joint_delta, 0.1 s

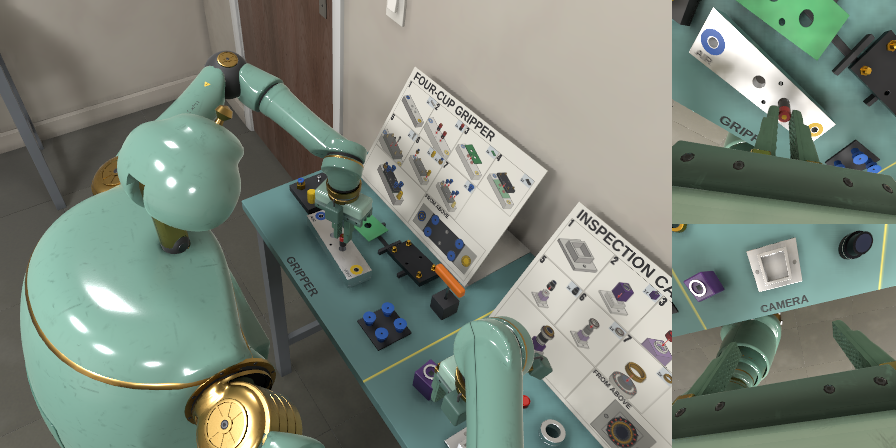R joints 132 78 -105 130 145 -120 93, 376 -333 996, -1 0 -100, 0 -100 0, 110. L joints 114 39 -113 112 -111 87 -109, 469 169 877, 0 0 -100, 44 -90 0, 14. Torso joints 246. Base. Camera 30 -563 1828, 34 59 -73, 87 -50 0

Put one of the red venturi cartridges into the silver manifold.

L498500500500500498501486
